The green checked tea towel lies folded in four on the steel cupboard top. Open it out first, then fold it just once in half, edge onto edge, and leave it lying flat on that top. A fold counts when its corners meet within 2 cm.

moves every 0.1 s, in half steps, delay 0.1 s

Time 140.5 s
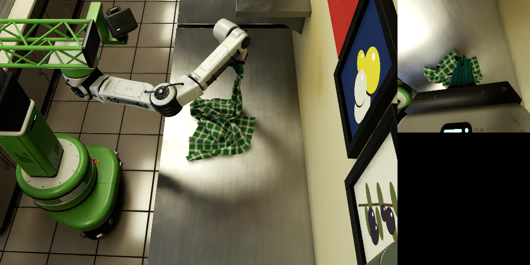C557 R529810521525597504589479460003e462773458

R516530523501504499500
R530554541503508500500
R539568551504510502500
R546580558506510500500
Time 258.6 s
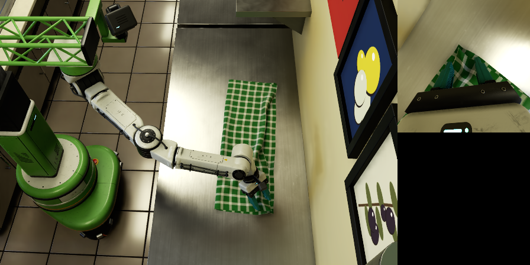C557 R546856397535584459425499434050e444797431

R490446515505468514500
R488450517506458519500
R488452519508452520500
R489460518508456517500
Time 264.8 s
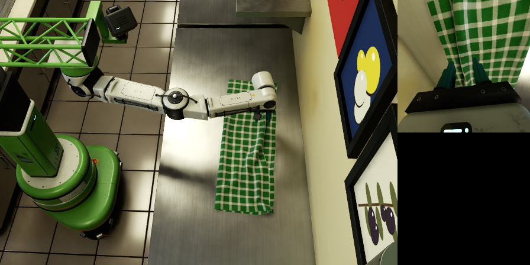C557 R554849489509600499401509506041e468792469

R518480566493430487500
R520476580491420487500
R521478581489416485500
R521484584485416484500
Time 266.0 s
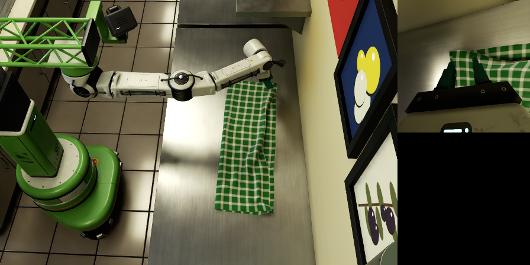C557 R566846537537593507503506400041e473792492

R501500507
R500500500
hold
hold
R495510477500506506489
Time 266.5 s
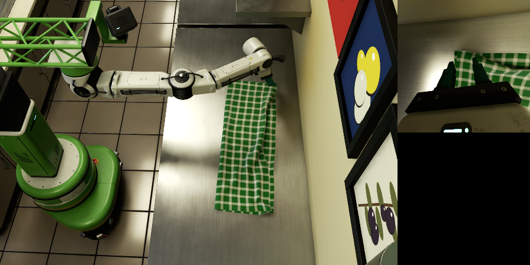C557 R566847539538592508509505401041e473793492

R490524452501512510473
R487538430500518514500
R486542426499518517472
R488542446500512511500
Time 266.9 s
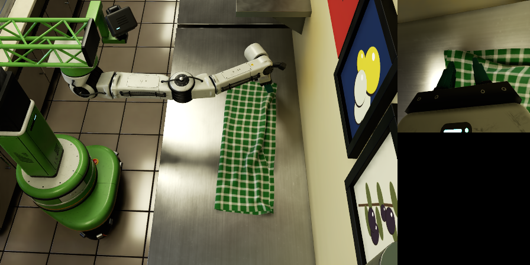C557 R565852528531595505499505400041e472795488

R494536473500506506500
R497532491
R499522499
R500502500
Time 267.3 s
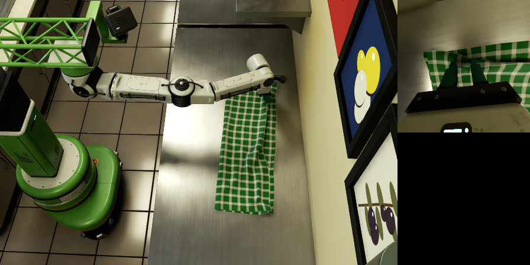C557 R563860523527596503495505400024e472799487

R499482499
R494472481500500503500
R487474466498500504500
R487494466498500504500
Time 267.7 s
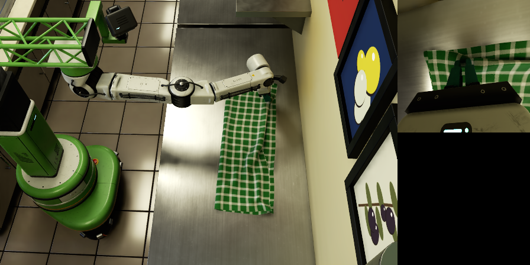C557 R563857520526596503495505400013e472796483

R489516477498500504500
R495528488
R499524496
R500506500
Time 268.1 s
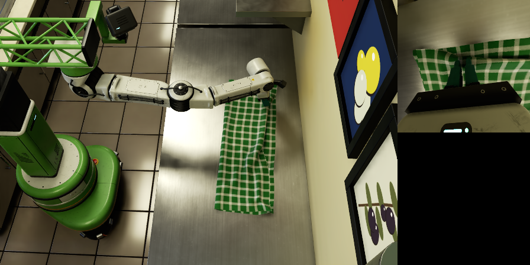C557 R561860516524597502495503400013e471798481

R499484499500500500507
R495456494
R489436491500500500517e497472476
R485432490e494470470
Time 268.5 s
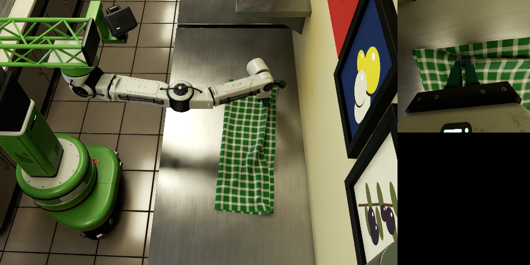C557 R560855515524597502494503400013e471795478

R483440488
R490464490
R496486496
hold
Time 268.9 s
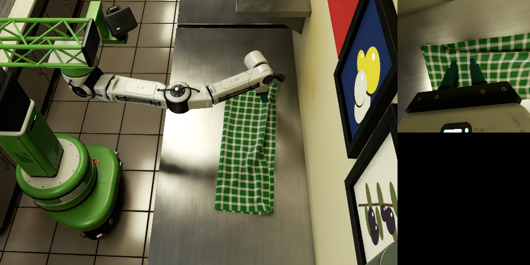C557 R558845513524597502495503400030e470791474

hold
hold
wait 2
R495498486496488501503
R489498464493474504507
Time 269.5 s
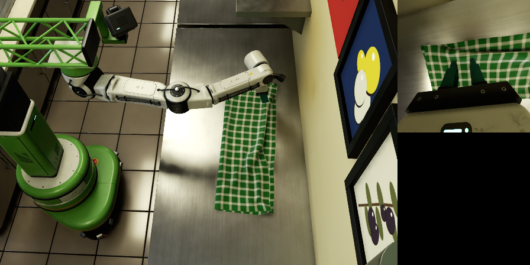C557 R558845513524597502496503400030e470791474

R478496436488454508500
R470496415485438511513
R468494401484428512500
R468496398485424514506
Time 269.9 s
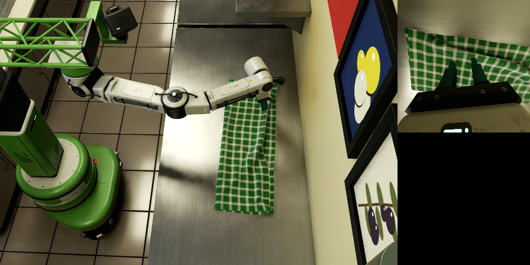C557 R553844498518598501532495405043e466790464

R468500398488422514500
R468504398490424512500
R470508397492426512500
R471510399494426511505
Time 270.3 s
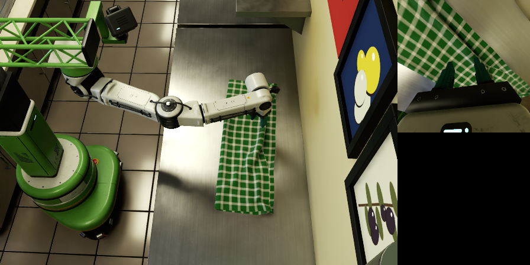C557 R547845476509600499577493437047e462790454

R472514400498428510500
R472514406498434510500
R478510427498448507500
R486506453498464504500
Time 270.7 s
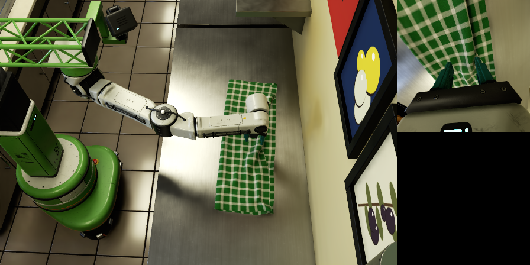C557 R541848456502600500598498482052e458791447

R494502476500482503500
R497500491
hold
hold
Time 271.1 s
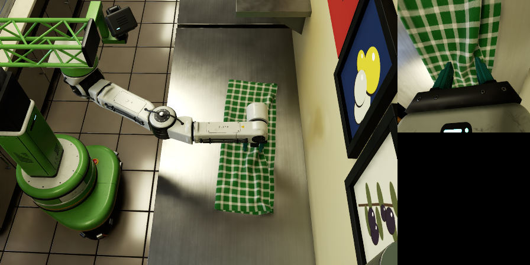C557 R540848451500600500600500494052e457791447

hold
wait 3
R500500503
hold
hold
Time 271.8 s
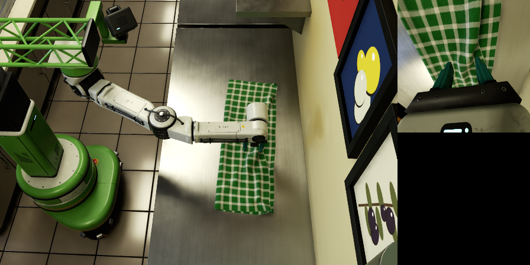C557 R540848452500600500600500493052e458791447

hold
R500516494500500500507
R502532490500500500511
R502546487
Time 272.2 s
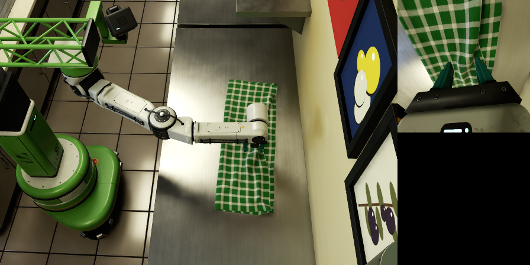C557 R540852451500600500600500493052e458793447

R500548489
R499544493
R500534497
R500524500
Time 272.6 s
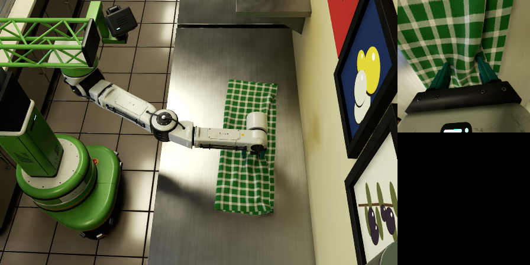C557 R540861449500600500600500493063e458798448

R500518500500500500508
R500508500
R500502500500500500508
R504502499
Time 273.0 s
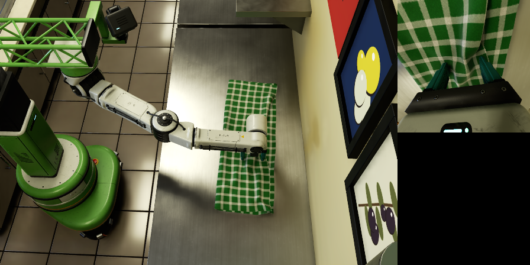C557 R541863449500600500600500493078e458799448

R507502499500500500508
R508502500
R508502500500500500508
R510502499
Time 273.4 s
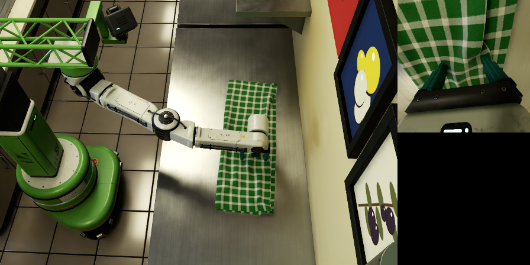C557 R542863449500600500600500493094e460799451

R510502499
R510502499
R508502500
hold
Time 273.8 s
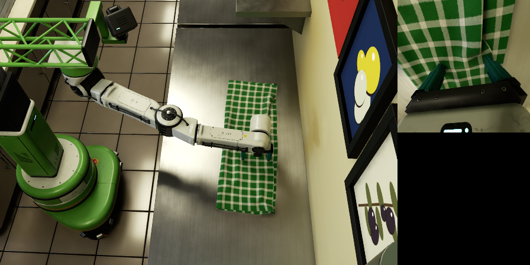C557 R544863449500600500600500493094e462798455

hold
hold
R500494500
R500482500
R500464506
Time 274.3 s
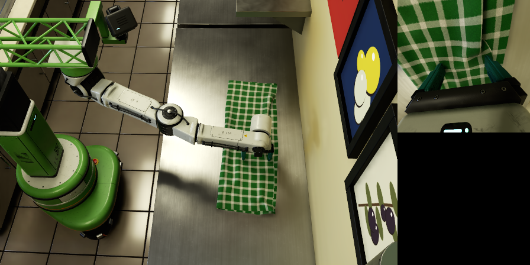C557 R544862449500600500600500493094e462798455

R501450516500500500488
R502446537
R504446557500500500475
R503448571
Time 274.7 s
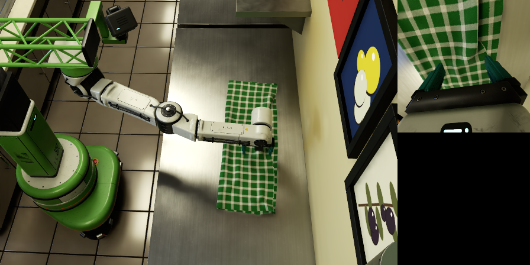C557 R545852454500600500600500493086e462792455

R502450572500500500484
R502462558
R502476537
R501488518
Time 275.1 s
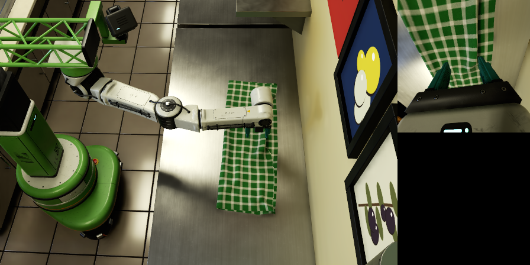C557 R545843467500600500600500494066e463788457

hold
hold
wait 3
R499500499
hold
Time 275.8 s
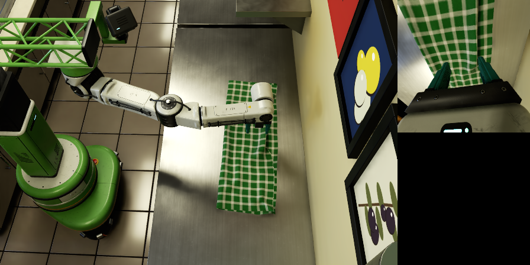C557 R545842469500600500600500494066e463788457

hold
R500500500
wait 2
R500504500500500500504
R500510500500500500511
R503518500
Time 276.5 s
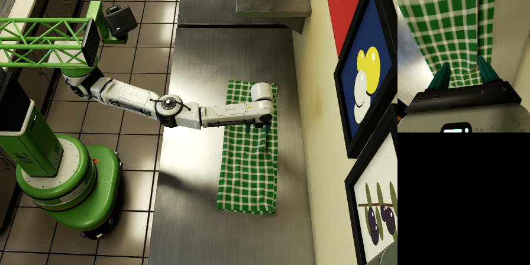C557 R545843469500600500600500493066e463788457

R503522500500500500519
R504524502
R504524499499500499508
R504526499
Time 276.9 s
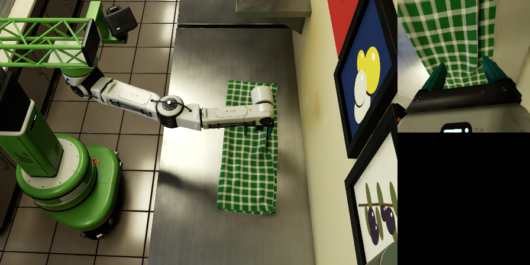C557 R546848469500600500600500494089e464791459

R503528497
R503534500501500499500
R500538500
R500536500
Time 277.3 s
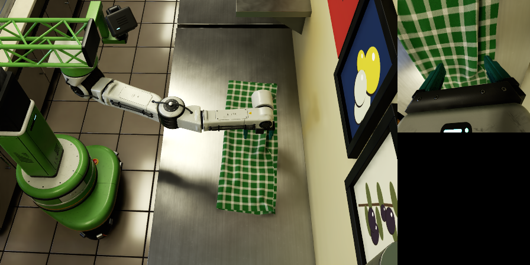C557 R547855469501600500600499493091e464795459

R500526500
R500512500
hold
R499500501
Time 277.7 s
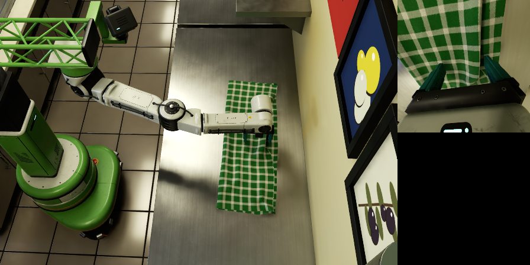C557 R547859469501600500600499493091e464797459

R499500501500500500488
hold
hold
hold
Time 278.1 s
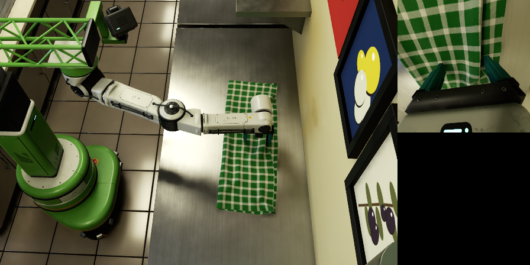C557 R547859469501600500600499493091e464797459

hold
hold
R500498500500500500489
R494498500
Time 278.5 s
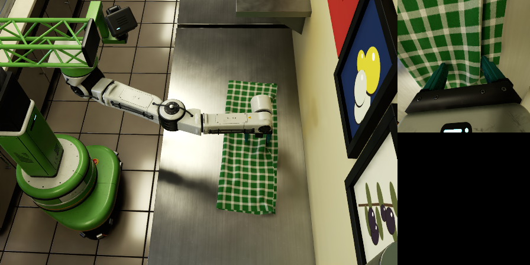C557 R547859469501600500600499493075e464797459

R489500500500500500486
R486500500
R486500502500500500485
R486498502
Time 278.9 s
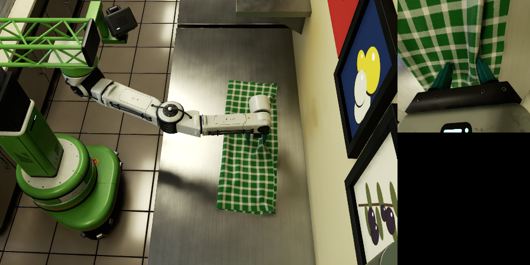C557 R545859469501600500600499494052e462797455

R486498500
R487498501e489510485
R487500501e489506485
Re493506493
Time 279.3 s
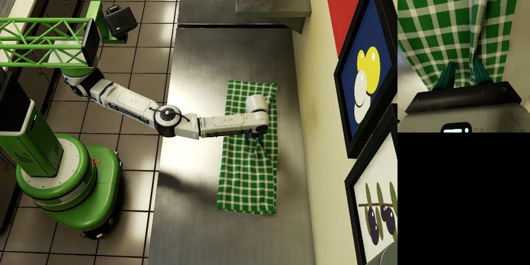C557 R542859469501600500600499493045e460798452

R496500498
hold
hold
hold
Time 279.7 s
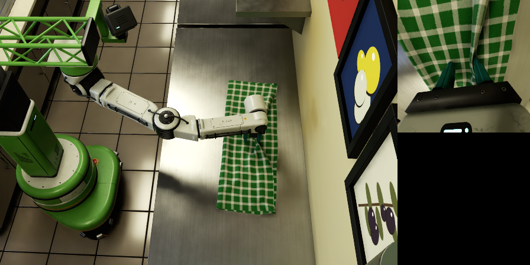C557 R541859469501600500600499493045e460798451

R503494500500500500506
R507488499500500500513
R513474496
R516462491500500500528
R519452477
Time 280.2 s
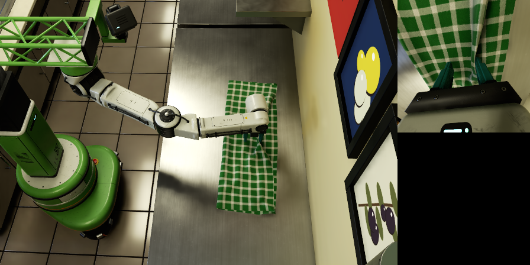C557 R543856468501600500600499493061e461795454

R520452462500500500519
R518460461
R512474469
R506488483
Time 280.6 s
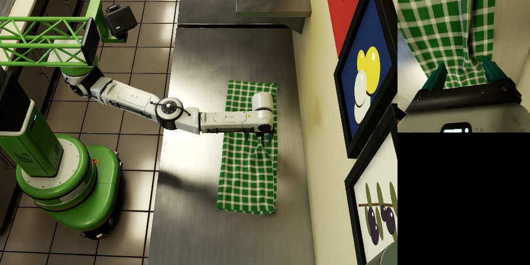C557 R547847461501600501600499493084e464790459

hold
hold
R498512489484500501492
R494528476469500502478
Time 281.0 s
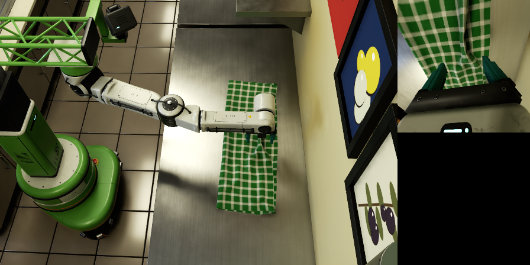C557 R547846460501600499600499494084e464790459

R491544467456500503500
R491552464453500503500
R492548477466500502500
R496540490484500501500
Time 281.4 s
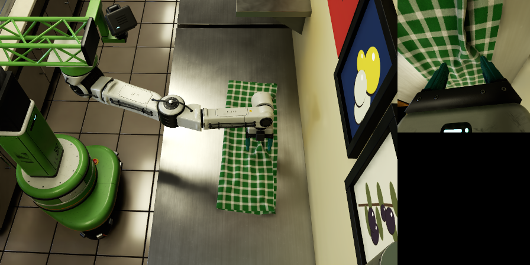C557 R546856453499595470600499494066e465792460

R499528496496500501500
R500520500499500501508
R500510500
hold
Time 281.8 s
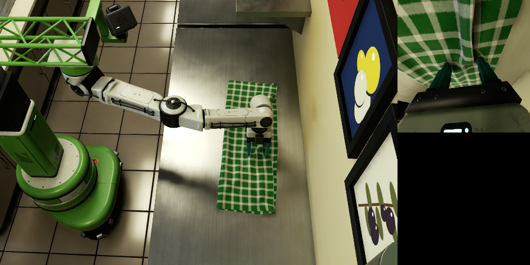C557 R546862452499594466600499494062e465795462

hold
hold
hold
R500502500500500500508
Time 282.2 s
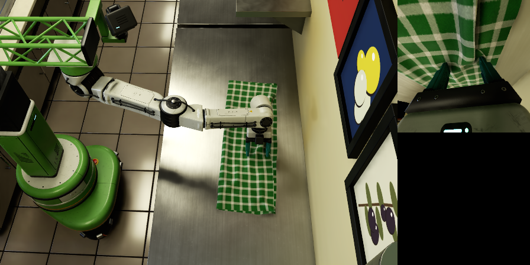C557 R546862452499594466600499494070e465795462

R503502500
R506502500501500499508
R508502500
R508502500500500500508
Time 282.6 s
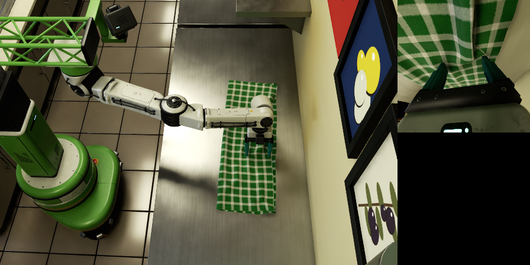C557 R547862452499594466600499494086e466795463

R510502499
R510502499
R510502499
R510502499
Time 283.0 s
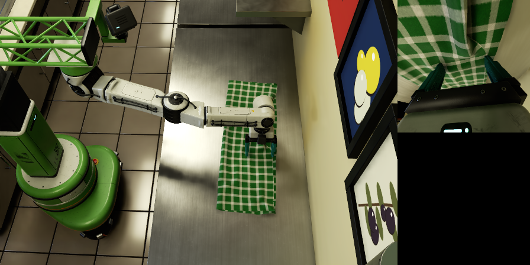C557 R549862452498594466600499494094e468795468

hold
hold
hold
R500492500
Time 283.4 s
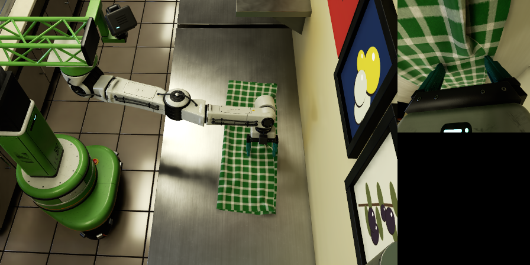C557 R549862452498594466600499494094e468795470

R500478503501500499497
R501460516509500497500
R499448534520500498492
R496450564534498498500
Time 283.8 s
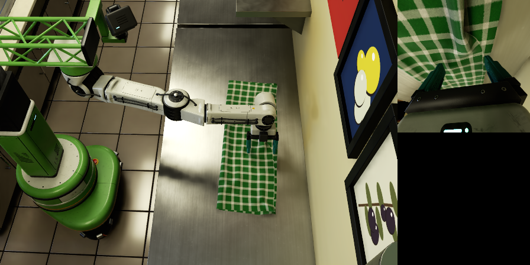C557 R549855456500596472600499494090e468792467

R494456582541500497495
R495468573538500497500
R495480551528500498500
R498492527516500499500
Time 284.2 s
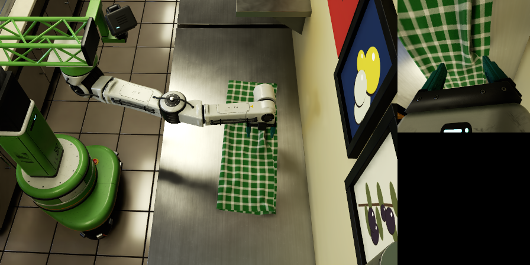C557 R548847470501600497600499494085e466790462

hold
R499498501
hold
hold
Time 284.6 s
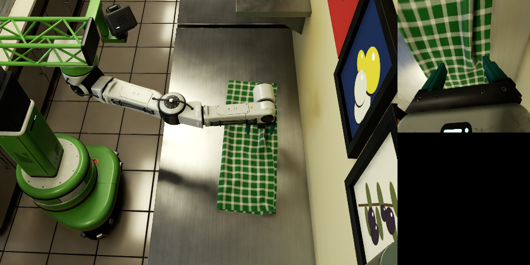C557 R548847471501600500600499494085e465791462

R499512487487500501491
R497528473473500503478
R494544464462500503500
R494550462460500501500
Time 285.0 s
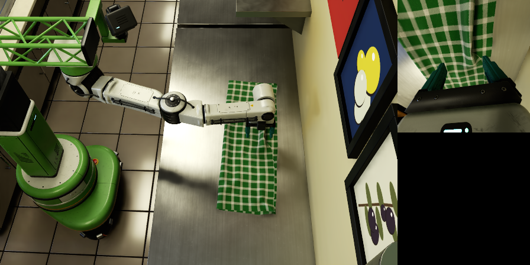C557 R548852466500599483600499494085e466791463

R497546473472500502500
R499538490
R499526499497500500500
R499518501500500500508
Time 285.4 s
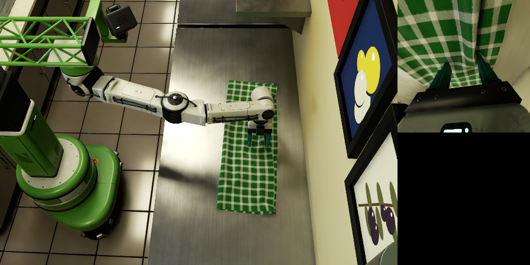C557 R547861463499596471600499494063e467795465

R500510500
hold
hold
hold
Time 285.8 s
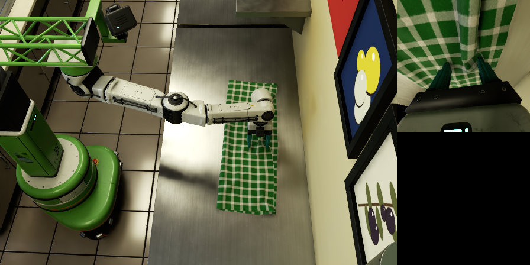C557 R547862463499596471600499494070e467795466

hold
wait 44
R500502500499500499508
R503502500
R507502499500500500516
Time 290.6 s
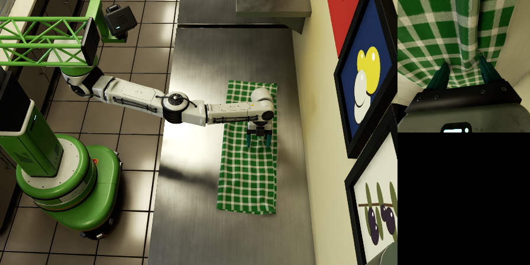C557 R548862463499596471600499494073e467795466

R507502499
R507502499500500500512
R510502499
R510502499
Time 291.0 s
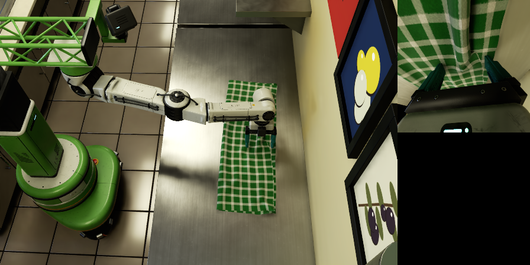C557 R549862463499596471600500494094e469795471

R510502499
R510502499
hold
hold
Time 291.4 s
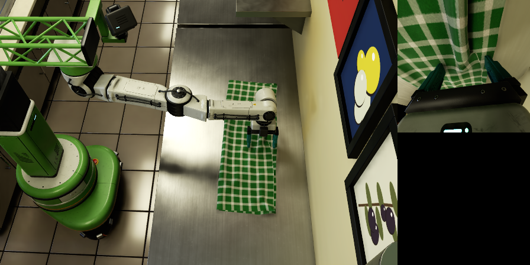C557 R551862463498596471600500494094e470796475

hold
R503490500
R503476503501500499497
R499458517509500497500
R496450537517500498492
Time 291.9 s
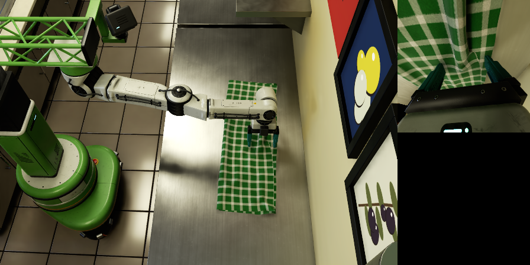C557 R551859463499596472600499494094e470793473

R494450563528500498500
R491456582535500497500
R490468575533500497500
R492480554524500499500
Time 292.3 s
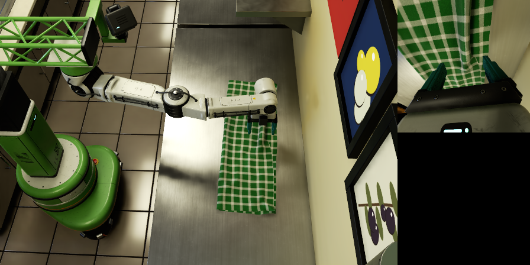C557 R550849477501600492600498494086e468790467

R496492528514500500500
R498496510
hold
hold
